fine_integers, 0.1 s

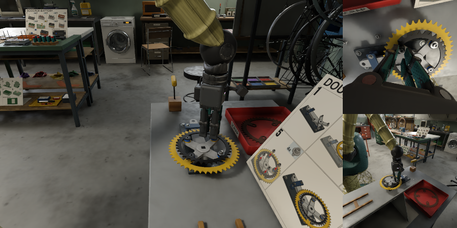R 587 -523 964, 0 0 -100, -98 -18 0, 17. Base. Camera 75 -714 1312, 74 46 -48, 53 -85 0
58728,-52298,96442,24135,-20065,4,1730,0,0,0

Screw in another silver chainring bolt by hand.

58749,-52355,96525,24236,-19947,-8,1731,-25,4,-1
